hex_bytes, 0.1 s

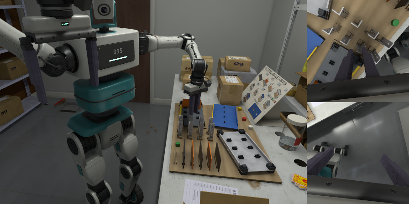R -202 196 478, 0 100 0, -64 0 -76, 128. L 221 541 997, -1 100 0, -83 0 -56, 24. Base. Camera 684, 0 44 90, 100 -1 0

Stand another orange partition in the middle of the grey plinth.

8008008008008008000009148C982F80080190FD06800800800
